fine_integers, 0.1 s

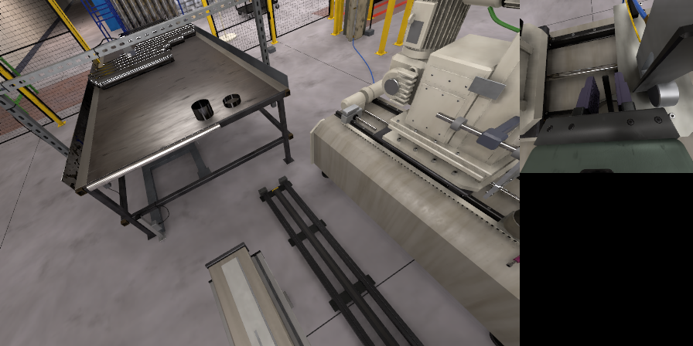R 423 -642 641, -1 -84 -54, -100 1 0, 28. Base. Camera 494 355 1525, 64 -17 -75, -46 -87 -19
42299,-64246,64054,16054,-16232,8732,2759,0,0,0

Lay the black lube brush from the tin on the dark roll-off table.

42333,-64373,63849,16197,-16354,8573,2759,10,0,0
